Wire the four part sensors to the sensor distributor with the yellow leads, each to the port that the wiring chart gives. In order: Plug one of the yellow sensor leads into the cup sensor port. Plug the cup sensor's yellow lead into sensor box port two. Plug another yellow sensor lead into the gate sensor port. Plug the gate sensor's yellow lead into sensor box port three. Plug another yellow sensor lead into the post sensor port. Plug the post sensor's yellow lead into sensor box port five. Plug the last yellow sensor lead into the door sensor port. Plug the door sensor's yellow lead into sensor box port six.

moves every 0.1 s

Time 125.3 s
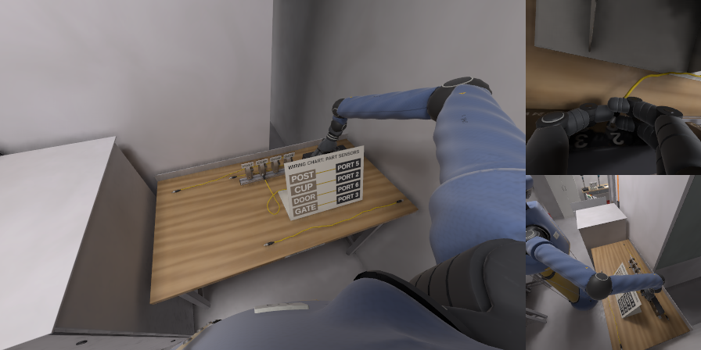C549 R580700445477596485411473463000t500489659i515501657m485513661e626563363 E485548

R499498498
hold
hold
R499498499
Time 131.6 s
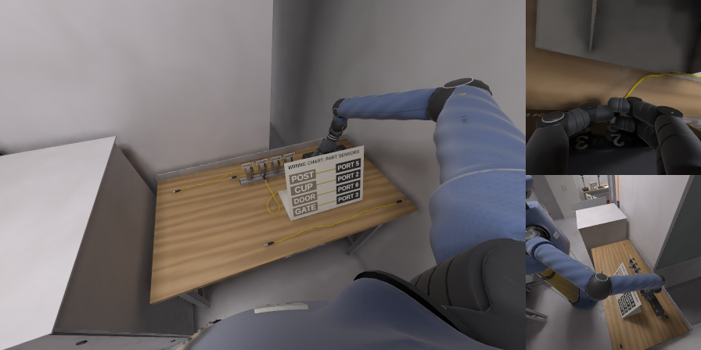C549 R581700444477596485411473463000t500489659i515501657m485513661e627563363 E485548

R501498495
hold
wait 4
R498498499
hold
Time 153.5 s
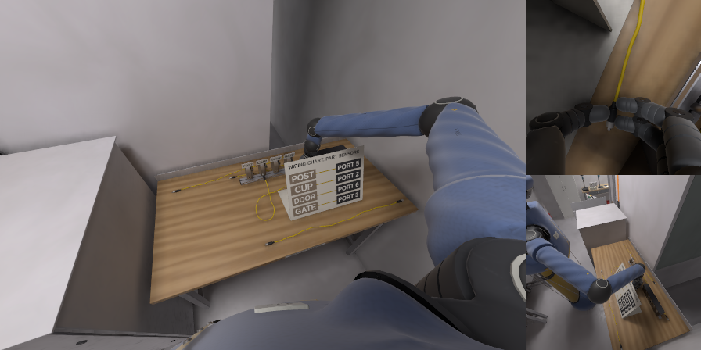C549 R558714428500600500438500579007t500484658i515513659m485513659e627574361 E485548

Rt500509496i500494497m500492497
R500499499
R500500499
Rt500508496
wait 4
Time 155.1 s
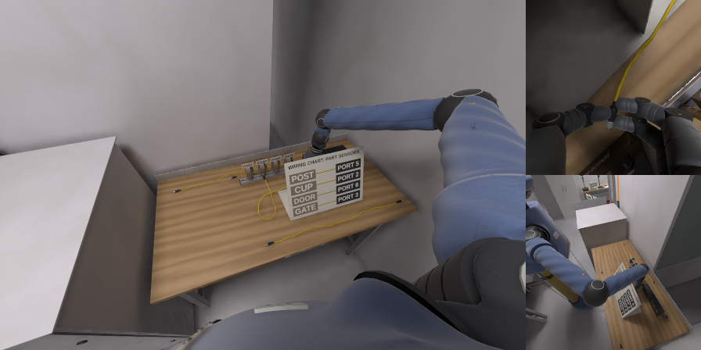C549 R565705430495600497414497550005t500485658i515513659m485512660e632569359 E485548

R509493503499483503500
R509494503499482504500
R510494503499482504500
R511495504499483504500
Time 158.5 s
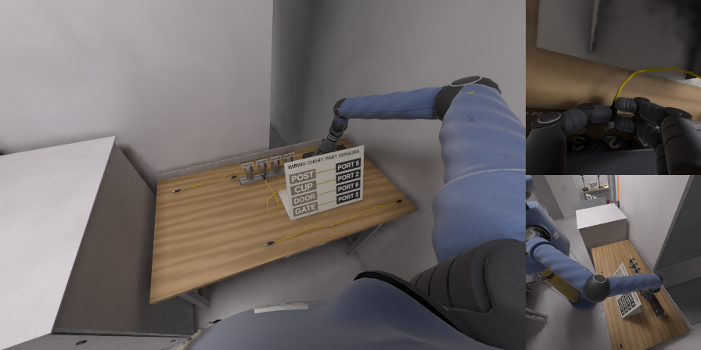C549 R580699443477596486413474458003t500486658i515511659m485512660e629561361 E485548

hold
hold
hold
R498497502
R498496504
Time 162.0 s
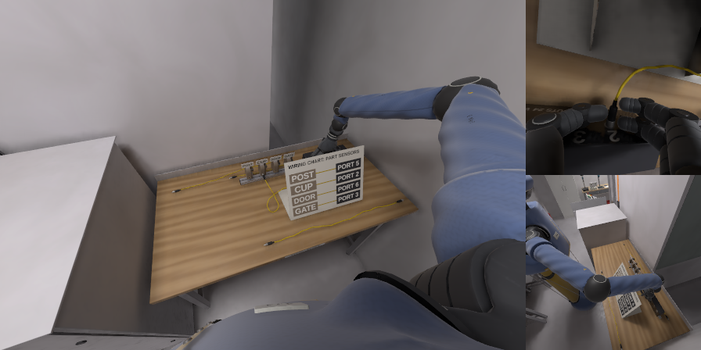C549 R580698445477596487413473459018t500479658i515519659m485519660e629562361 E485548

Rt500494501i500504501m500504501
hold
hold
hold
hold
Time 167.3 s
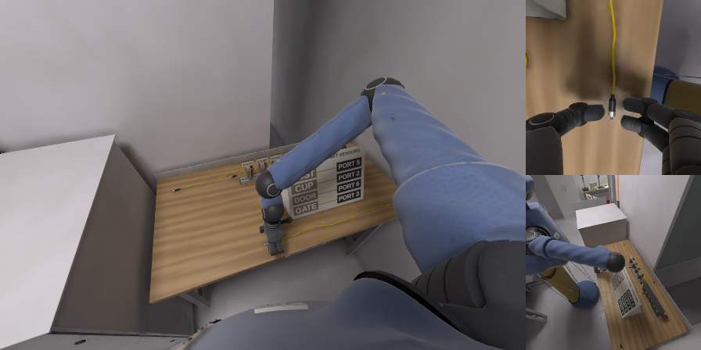C549 R506706330500600500528500404025t500476659i515522660m485522660e587569380 E485548

R500513498500499500500
R499510498
R499507499
R500505499
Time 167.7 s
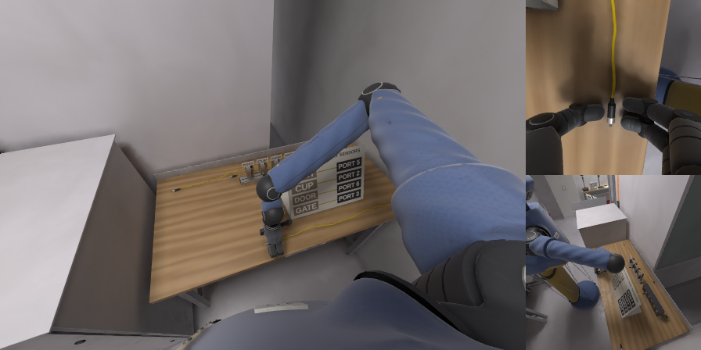C549 R506710330500600500529500404025t500476659i515522660m485522660e586572380 E485548

R500504499
R499503499
R499501499
hold
hold
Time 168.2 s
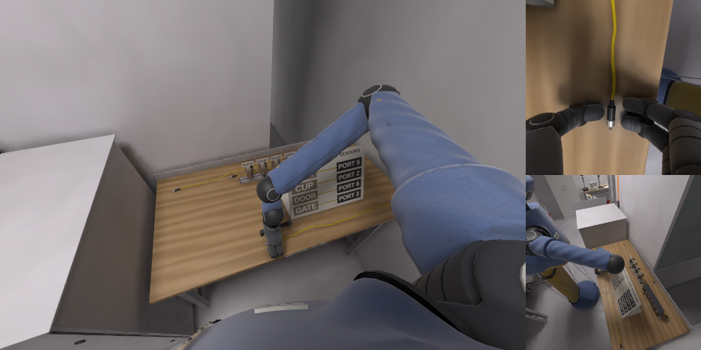C549 R506712330500600500529500404025t500476659i515522660m485522660e586574380 E485548

hold
R499499499
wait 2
R499497501
R499496501
R500498501
R500500501
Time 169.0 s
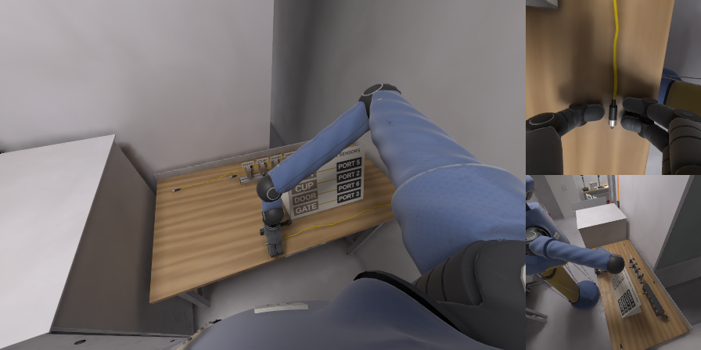C549 R506711331500600500529500404025t500476659i515522660m485522660e587573380 E485548

R499501500
R499501499
hold
hold
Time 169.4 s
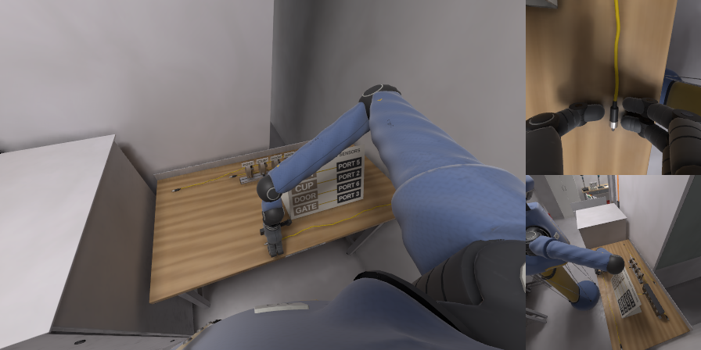C549 R506712331500600500529500404025t500476659i515522660m485522660e587573380 E485548

hold
hold
R499500499
hold
R499500499
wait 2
Rt500505500i500495500m500495500
hold
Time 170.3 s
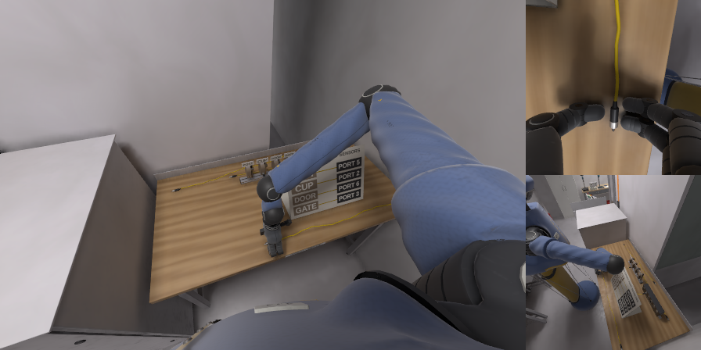C549 R506712331500600500529500404022t500477659i515521660m485521660e587574380 E485548

Rt500505500i500495500m500495500
R500500499t500503500i500495500m500495500
Rt500503500i500495500m500495500
Rt500503500i500495500m500495500
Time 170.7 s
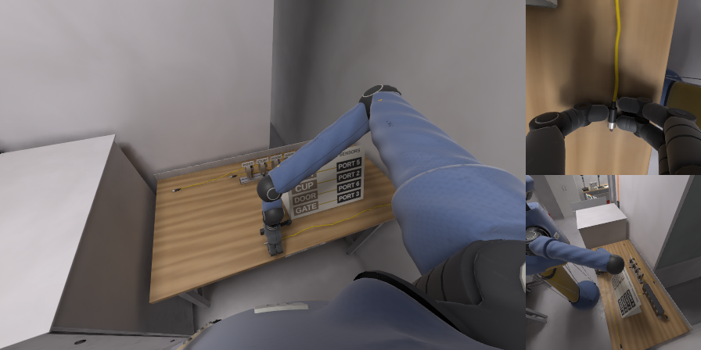C549 R506712331500600500529500404011t500482659i515515660m485515660e587574380 E485548

Rt500504500i500495500m500495500
Rt500498500i500495500m500501500
Rt500501499i500498499m500498499
Rt500505497i500496498m500495498
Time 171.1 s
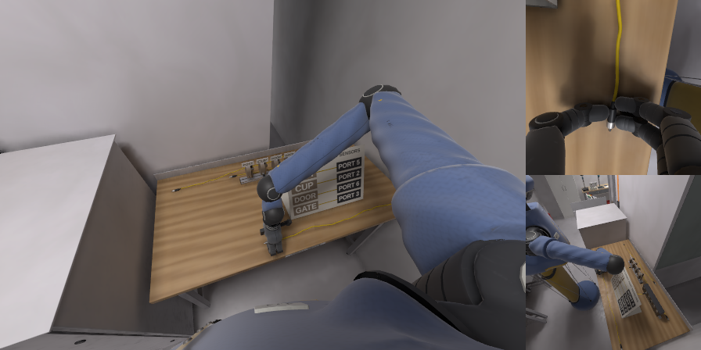C549 R506712331500600500529500404008t500482659i515511660m485513660e587574380 E485548

Rt500509496i500494497m500492497
Rt500510495i500493496m500492496
R499500499
hold
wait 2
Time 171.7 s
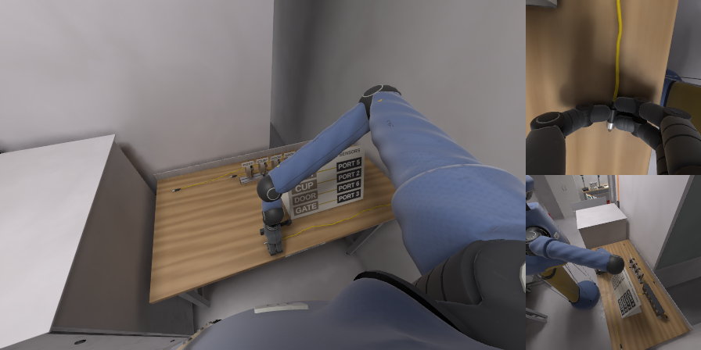C549 R506712331500600500529500404005t500484658i515511660m485512660e587574380 E485548

hold
hold
hold
hold
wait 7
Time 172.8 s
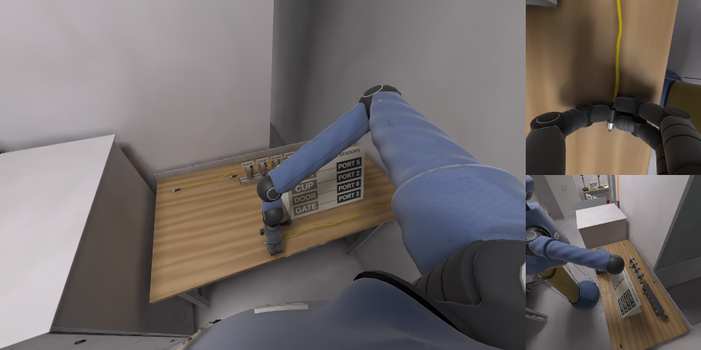C549 R506712331500600500529500404005t500484658i515511660m485512660e587574380 E485548

hold
hold
hold
hold
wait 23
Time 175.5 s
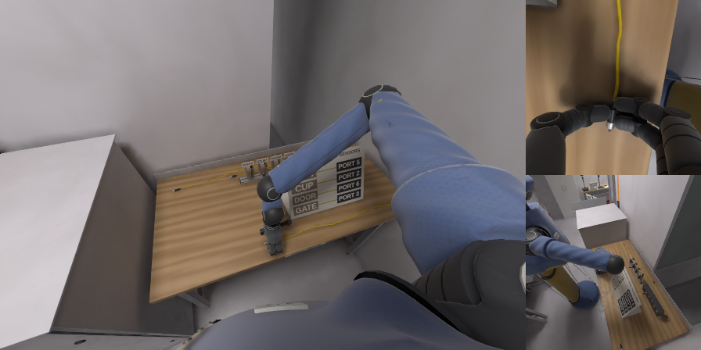C549 R506712331500600500529500404005t500485658i515511660m485512660e587574380 E485548

hold
hold
hold
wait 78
R499490499
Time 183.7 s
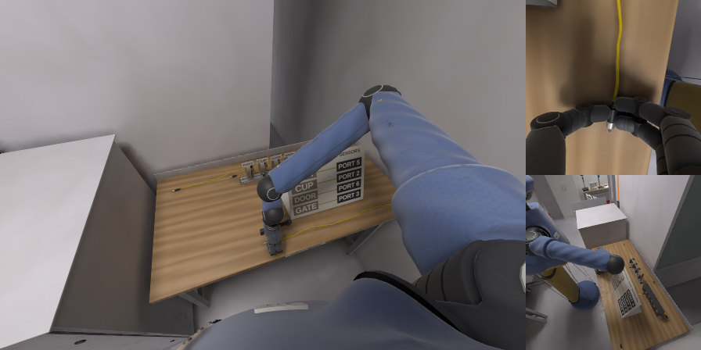C549 R506712331500600500529500404005t500485658i515511659m485512660e587574380 E485548

R499481499
R499475498
R498473497
R491473497501501501500
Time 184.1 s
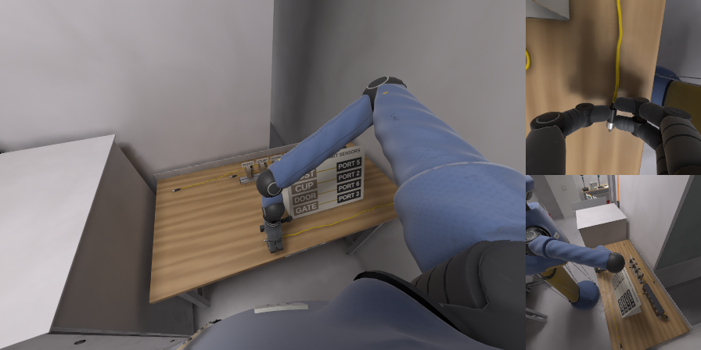C549 R506703331500600500529500404005t500485658i515511660m485512660e588567380 E485548

R483475496503501503500e494484504
R473473494504502505500e487486505
R466470492505503507500e482487505
R461469490506503509500e477487505
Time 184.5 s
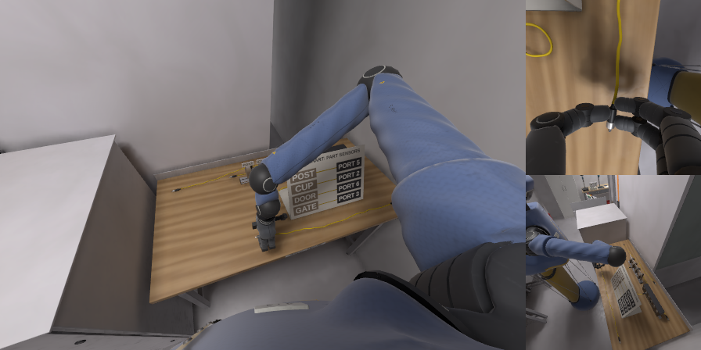C549 R495691329492600506526507404005t500485658i515511660m485512660e580561383 E485548

R458468490506503510500e474486505
R457468489506503510500e469486506
R457469490506503510500e466486505
R456469490505503510500
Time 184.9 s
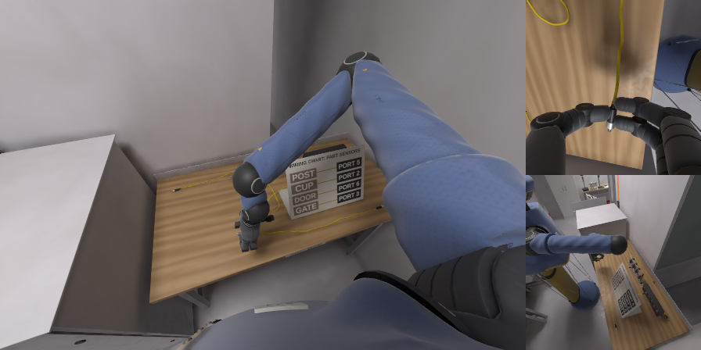C549 R477677325478596516519520404005t500485658i515511660m485512660e563554385 E485548

R456469489505503510500
R456468490505503509500t500506497i500495498m500494498
R457469491504503509500e460479498
R457468491503503509500e466477496
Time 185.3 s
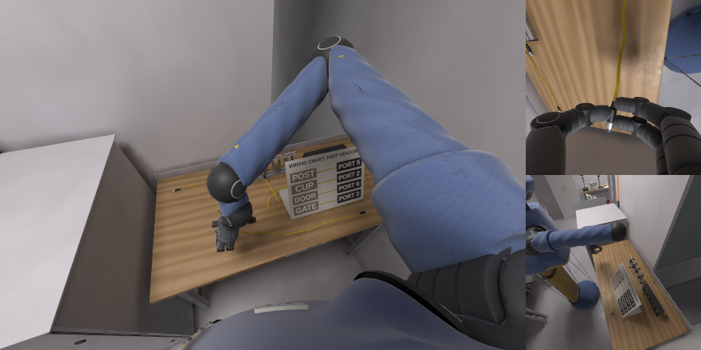C549 R458664322466591523511528405005t500485658i515511660m485512660e543545385 E485548

R458467491502503508500e467476494
R458466492501502507500e470475492
R458465492501502507500
R459466492500502506500
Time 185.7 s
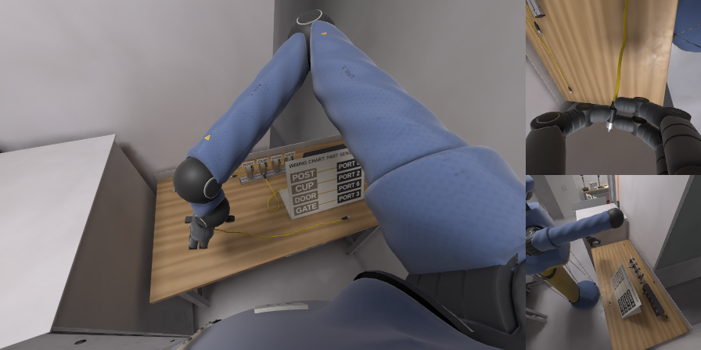C549 R439649319458587526504531405005t500484658i515511660m485512660e526532381 E485548

R459465493500502506500
R459464493499502505500
R459464493498502504500
R459464494497502504500e493480493
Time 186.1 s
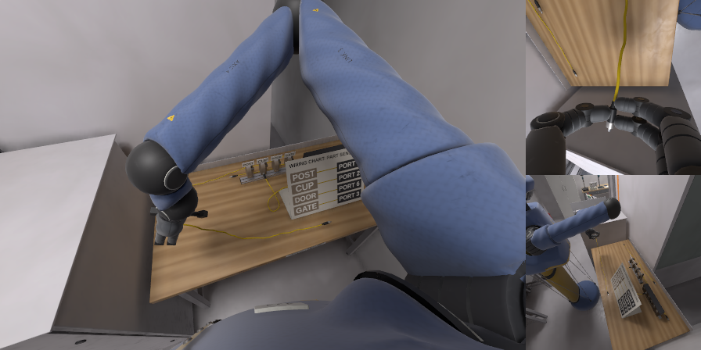C549 R422634316453584526499529404005t500484658i515511660m485512660e517521377 E485548

R459463494497502504500
R460462494497501504500
R460463493497501504500
R460464494497501504500
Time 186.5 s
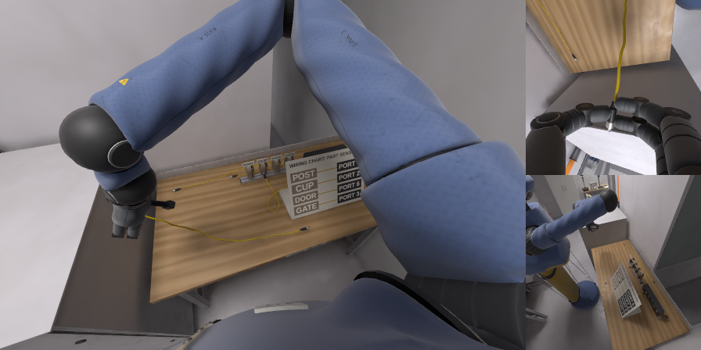C549 R404617314449583524495525403005t500484658i515511660m485512660e512512373 E485548

R461465494497502503500e491487493
R466469495498502503500t500507497e490488492
R472474495499501502500e492491494
R483481500499501501500e500495498
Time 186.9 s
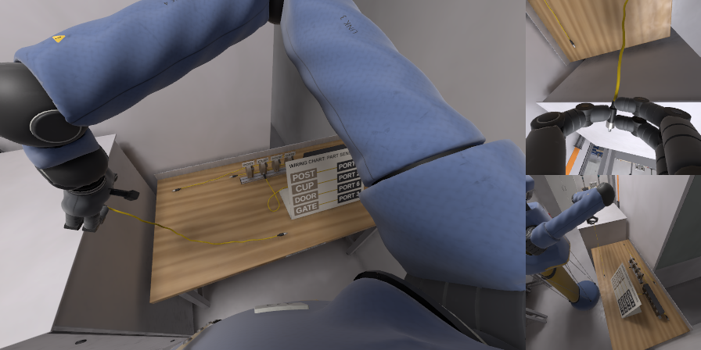C549 R390604312447582522492521403005t500485658i515511660m485512661e507506369 E485548

R493488504500501501500
R499494503
hold
hold
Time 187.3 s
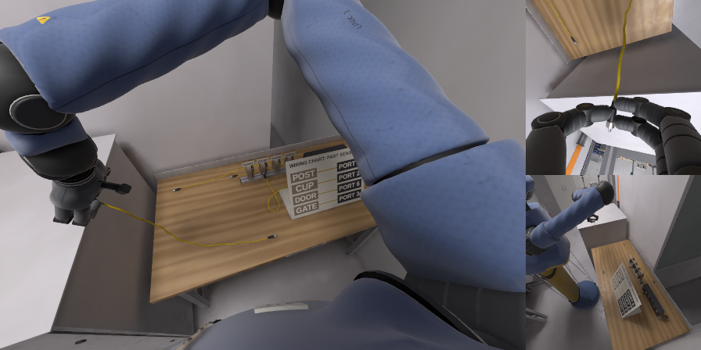C549 R388601314447582522491520403004t500485658i515511660m485512661e507505368 E485548

hold
hold
hold
R499500498
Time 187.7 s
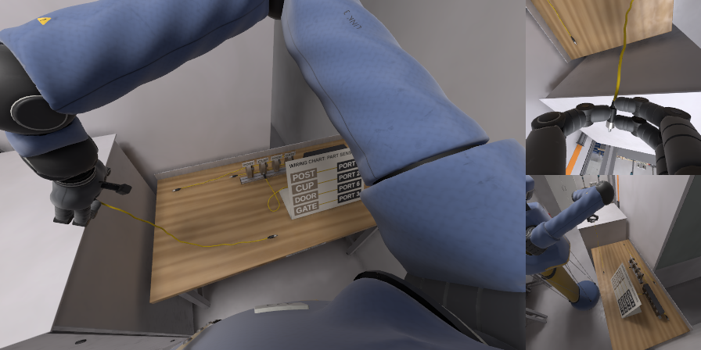C549 R388601314446581522491521403004t500485658i515511660m485512661e507505369 E485548

hold
hold
hold
R511504507502501499500
R523508517503502498500e518501510
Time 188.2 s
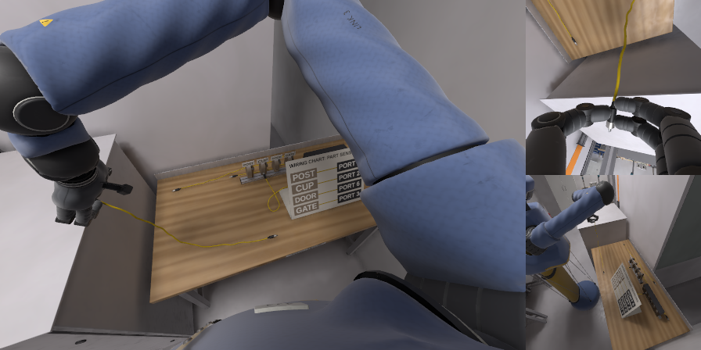C549 R390602315447582524490522403004t500485658i515511660m485512661e509505369 E485548

R532512523503502498500e527503513
R537515527504502497500i500494497m500493496e532506514
R540518528504502497500e535510513
R540516528504502497500t500507496e537509512
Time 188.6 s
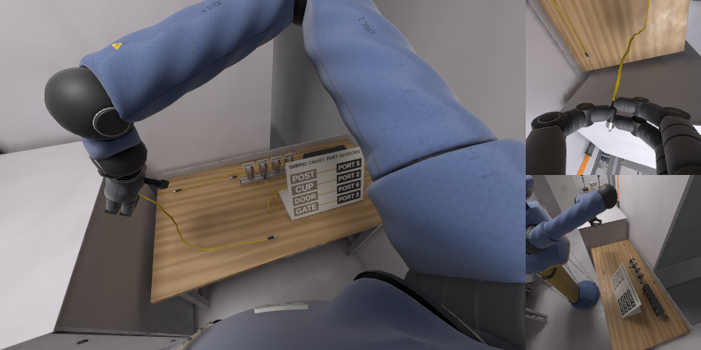C549 R406610327450582529488527404004t500485658i515511660m485512660e521508374 E485548

R540516527503502497500e539510511
R539515528502503497500t500508496i500493497e541510510
R540514529502504496500
R540513530501505497500
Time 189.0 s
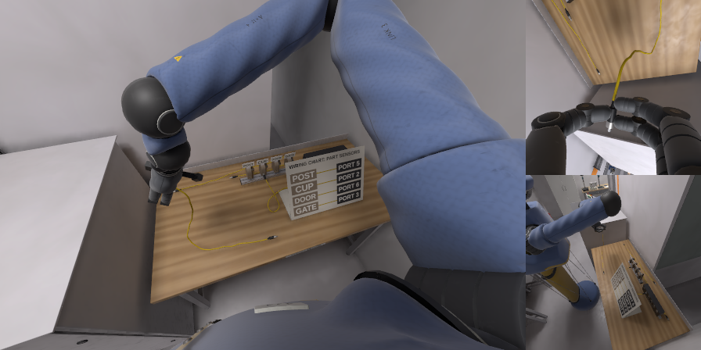C549 R423617341455583534485531406004t500485659i515510660m485512660e538512378 E485548

R540511530499506497500i500493496m500492496
R541510530498506497500t500507497i500494497m500493497
R541508531498507497500e554510502
R540507531497508497500t500507496e553508499
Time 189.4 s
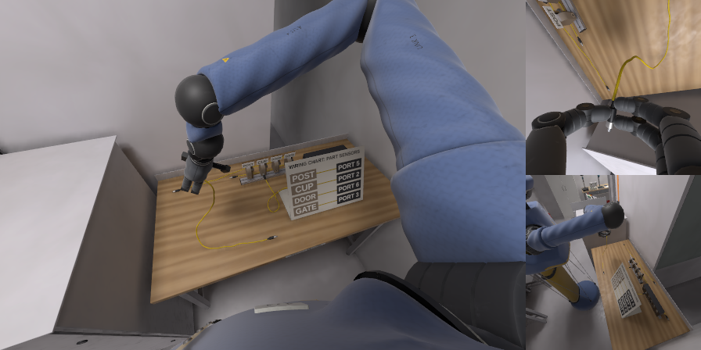C549 R442623355461585536478529407004t500485659i515510661m485512661e560517380 E485548

R539505531497509497500e551507497
R540505531497510497500e552509496
R540504532497510497500e547507493
R541504531496511496500
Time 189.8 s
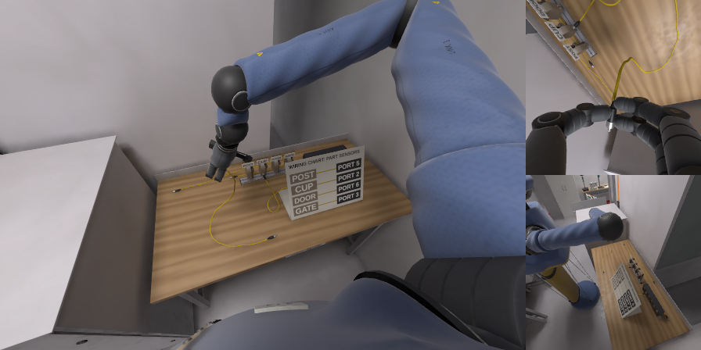C549 R460625369469588536466525409004t500485659i515510661m485512661e581520378 E485548

R541502531496512496500
R541503531496513496500t500508495i500493496m500492496
R541505530496514496500t500509495i500492496m500491496e534500490
R541509529495514497500i500492495e529489487
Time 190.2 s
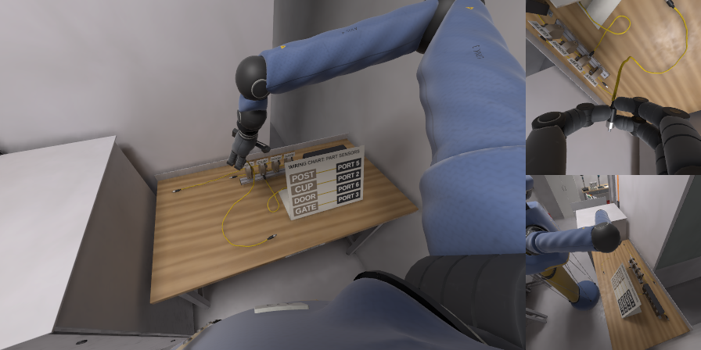C549 R479628384480592534450521416003t500485659i515510661m485511661e597521374 E485548

R539514528493514497500t500510494m500491495e527495489
R538519527491513497500e528510492
R537525526489513498500e526520494
R536528525489513498500e523521495
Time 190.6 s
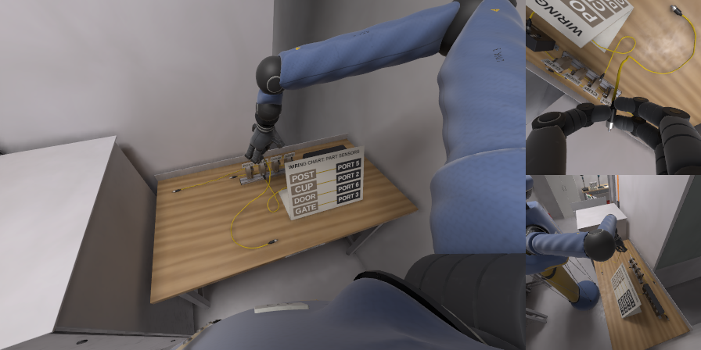C549 R496637396489596524435512425003t500485659i515510661m485511661e608523370 E485548

R535531524488512498500e517522497
R534533522488511498500e515523498
R532535521487511498500e510522500
R532537520487511498500
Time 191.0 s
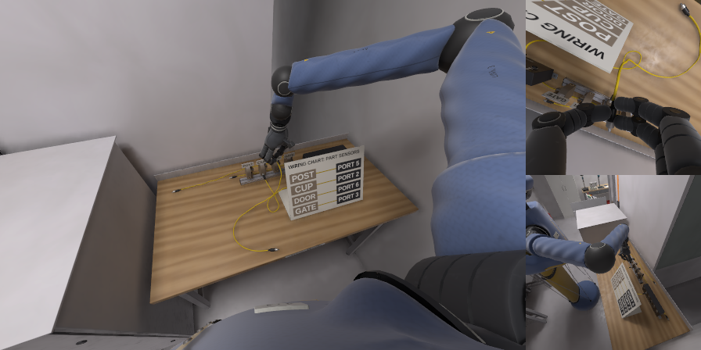C549 R511652406494600506423499436003t500485659i515510661m485511661e614532369 E485548

R531536521487511497500
R531537520487511496500
R530538519488511496500
R530539519488510497500
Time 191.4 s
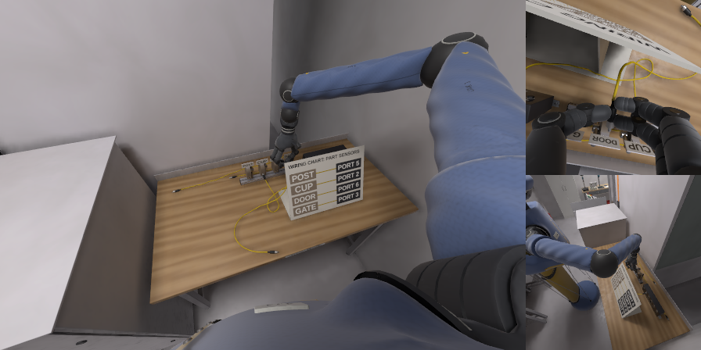C549 R525669415498599486413491451003t500485659i515510661m485511661e612543371 E485548

R529538517489510497500e484525509
R527537514491509496500e481523510
R522533509496507497500e489522505
R516531504501504499500
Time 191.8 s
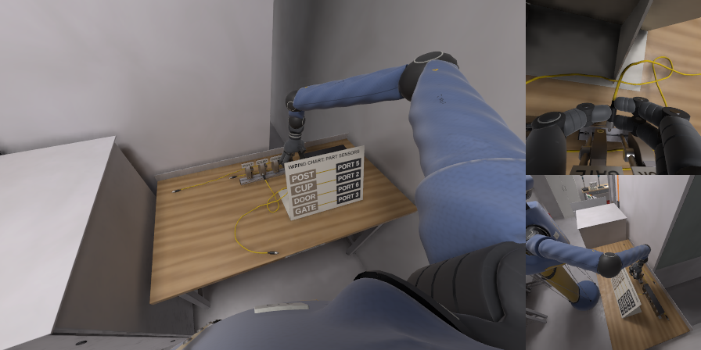C549 R537686421499596472407488465003t500485659i515510661m485511661e606552374 E485548

R509529500508501499500e511522496
R503525498515499498500e518518492
R498518497516498498500e516510492
R496511498514498498500
